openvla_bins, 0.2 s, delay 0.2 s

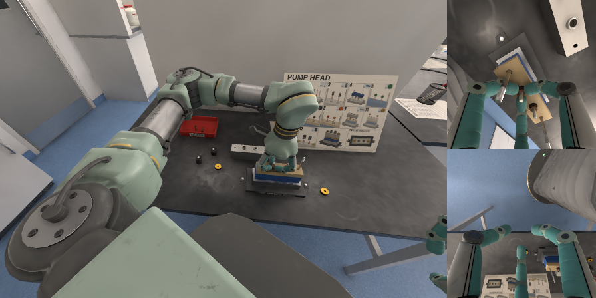R 344 180 242, 0 70 72, -80 -43 42, 41, tips 0 -29 146, 24 14 146, -24 14 146. L 161 61 531, 0 70 72, 11 -71 69, 12, tips 0 14 132, 12 -7 132, -12 -7 132. Base. Head 37 46. Camera 1332, 0 -69 -72

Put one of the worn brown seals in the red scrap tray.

128 128 128 128 128 128 73 128 128 128 128 128 128 128 128 128 128 124 124 128 128 128 14 128 127 127 127 128 127 129 128 127 128 128 128 128 128
